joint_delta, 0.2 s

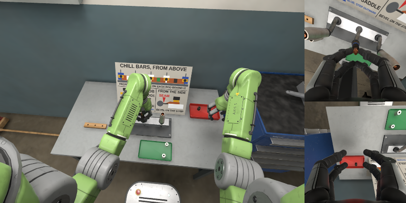R joints 13 -24 93 41 125 142 21, 473 -288 1024, 0 0 -100, -1 100 0, 40, tips 18 -28 147, 18 28 147, -18 28 146, -18 -28 146. L joints -16 -25 84 48 128 137 -107, 460 87 985, 0 0 -100, 33 -94 0, 9, tips 19 13 146, 18 -12 147, -18 -6 145, -18 6 145. Torso joints 800. Base. Head 5 55. Camera 105 6 1635, 57 5 -82, 9 -100 0

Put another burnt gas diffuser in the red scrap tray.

R500499500500500500500500t500500500i500500500m500500500r500500500 L495512482513489515589491t500492497i500514494m500511495r500489495 B500500500 E500500
